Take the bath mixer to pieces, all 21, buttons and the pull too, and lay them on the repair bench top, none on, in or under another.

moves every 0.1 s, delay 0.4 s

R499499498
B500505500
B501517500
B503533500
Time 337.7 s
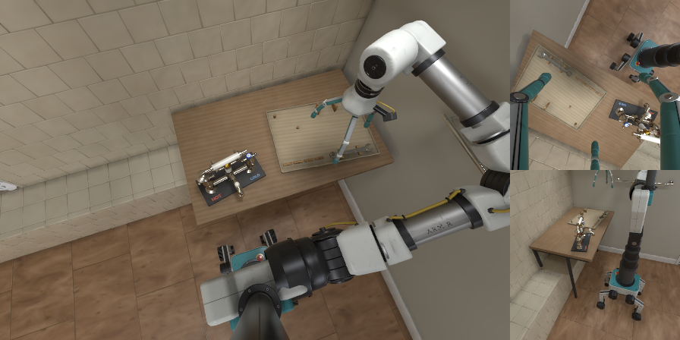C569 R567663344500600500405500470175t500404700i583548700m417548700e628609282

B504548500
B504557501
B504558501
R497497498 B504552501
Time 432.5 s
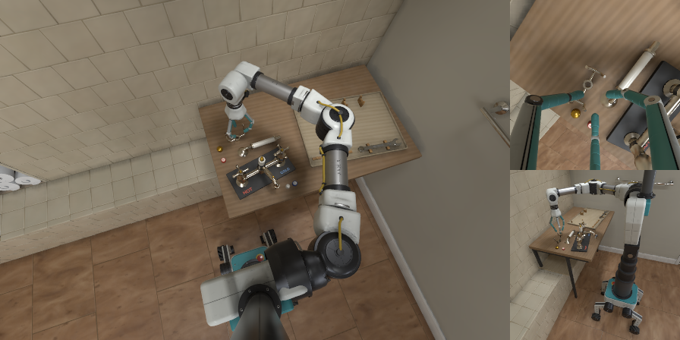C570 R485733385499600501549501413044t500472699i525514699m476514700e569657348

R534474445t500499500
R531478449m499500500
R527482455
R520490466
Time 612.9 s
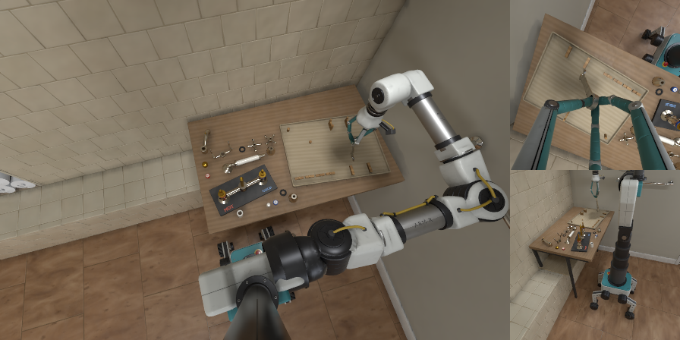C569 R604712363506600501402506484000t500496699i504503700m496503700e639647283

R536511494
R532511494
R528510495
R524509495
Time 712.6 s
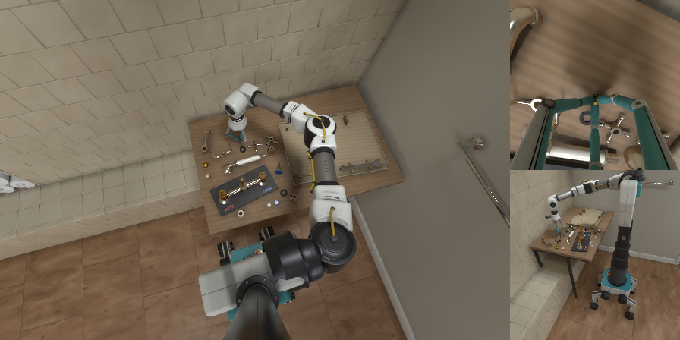C570 R483771396500600500599500512003t500492698i508505699m494504699e557677351

Ri501501500
Rt500499500i501501500m499501500
Rt500498500i501501500m499501500
Rm499501500
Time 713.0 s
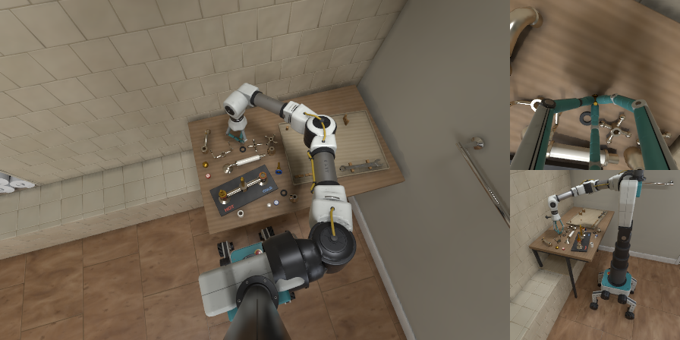C570 R483771396500600500599500512005t500491699i509505699m493504700e557677351

hold
Rm497501500
Rt500499501m498501500
hold
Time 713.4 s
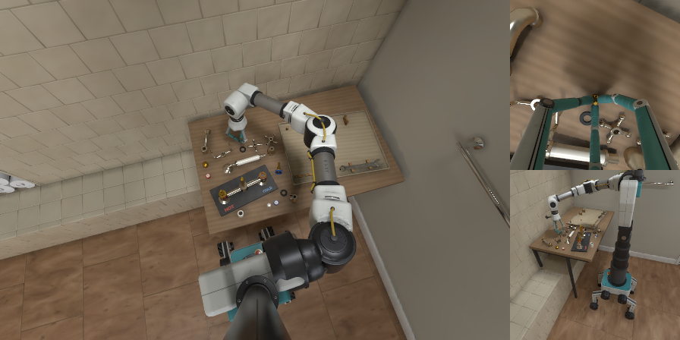C570 R483771397500600500599500512009t500489699i510506699m491505700e557677351

R500493498i501500500
R500485498t500499500m499501500
R499472496500505500500t500493500i506503500m495504500
R498462493500513500500t500488500i510506500m490506500
R495457480500528500500t500486500i512507500m488507500
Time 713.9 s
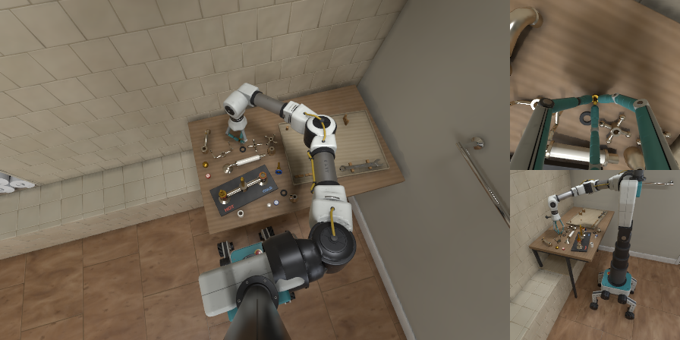C570 R483771396500600500599500512012t500488700i511506699m489506700e557677351

R492457465500543500500
R489462449500554500500
R488465440500558500500
R487470435499558500500
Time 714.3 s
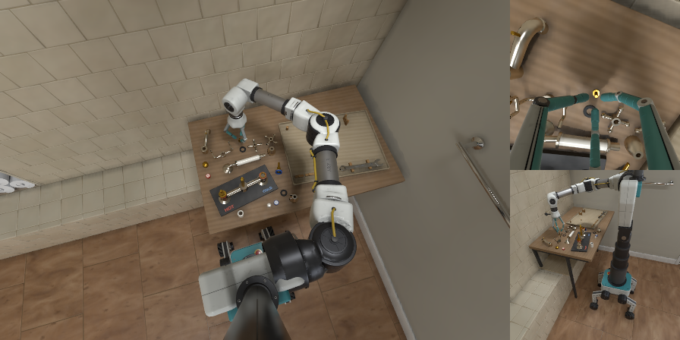C570 R482761394500600500600500500034t500476700i520512699m480512700e559672352

R486473433499556500500e505494500
R485476433499556500500e499494501
R485477432499555500500
R485479432499556500500
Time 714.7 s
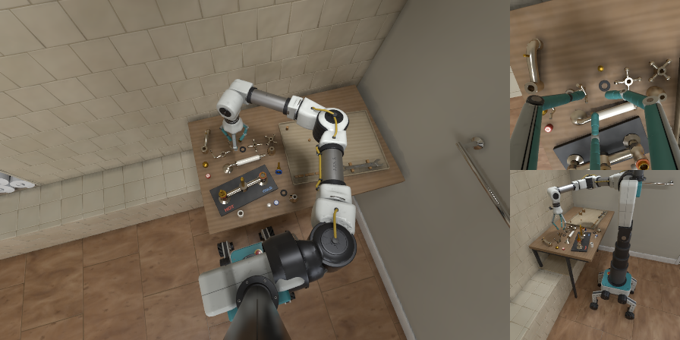C570 R478749377500600501581501441043t500472700i524514699m476514700e564668352

R486480431499556500500
R486482431499557500500
R485483431499558500500
R486486436499558500500
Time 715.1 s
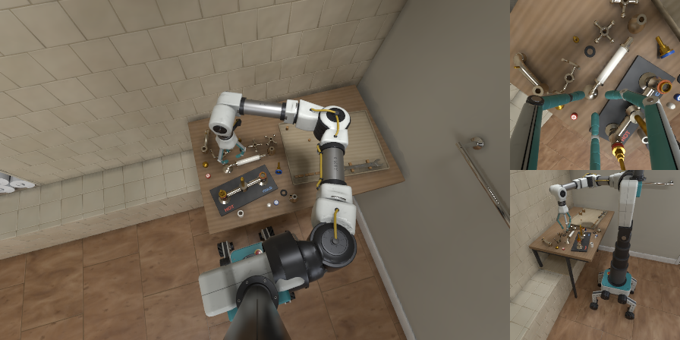C569 R474742358500600501538501407043t500472700i524514699m476514700e564667352

R487489442499556500500
R490493454499550500500e479503501
R493496467499543500500e484504500
R496499481500530500500
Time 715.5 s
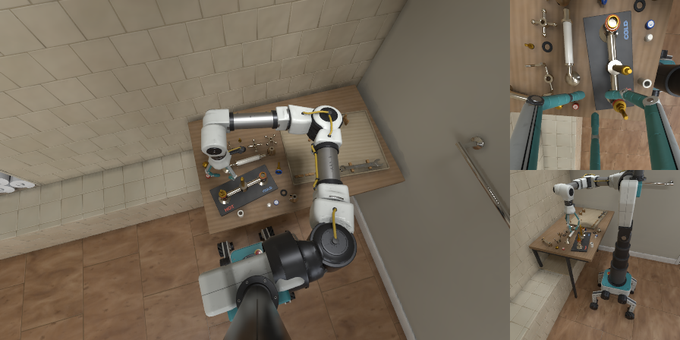C569 R470736335499600501474500404043t500472700i524514699m476514700e558667353

hold
R499500496500506500500
hold
hold
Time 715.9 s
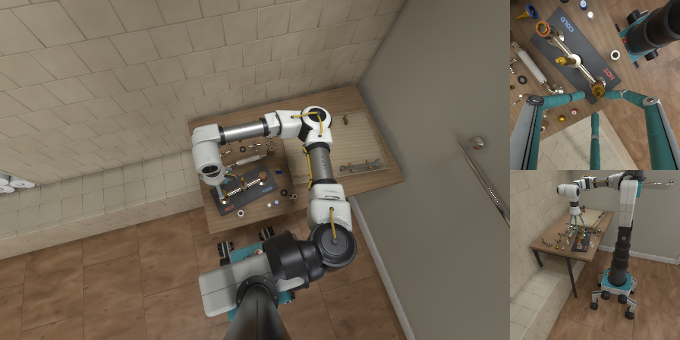C569 R467734320500600500424500435043t500472700i524514699m476514700e549669353

R499499499
R499501499
R499507499
R499517499
R500530499
R500538499
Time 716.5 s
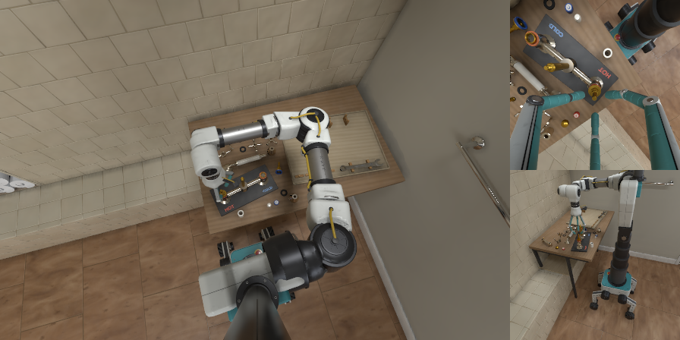C569 R467734319500600500420500439043t500472700i524514699m476514700e548669353

R500537499
R499531499
R500522499
R500515498500500500500t500504500i497498500m504497500
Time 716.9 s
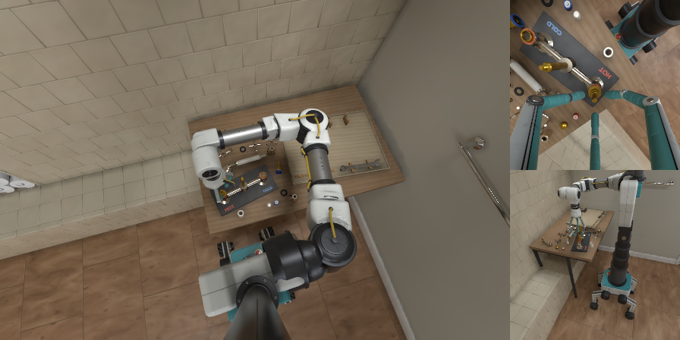C569 R467739319500600500420500439043t500472700i524514699m476514700e549672353

Rt500505500i496498500m505497500
R499503499t500505500i496498500m505497500
Rt500505500i496498500m504498500
Rt500503500m504498499
